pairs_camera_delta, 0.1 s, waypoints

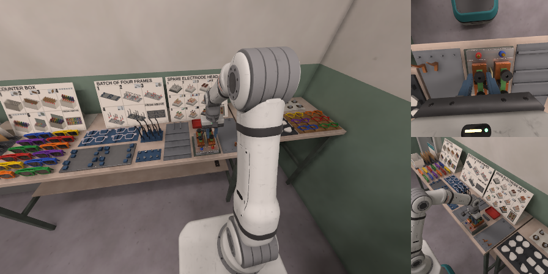R 34 -9 756, 0 72 70, -98 12 -13, 30. Base. Camera 616, 0 -71 -70

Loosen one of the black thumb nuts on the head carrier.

position x=-1 y=+0 z=+0 rotation rx=+0.0 ry=+36.5 rz=+35.9
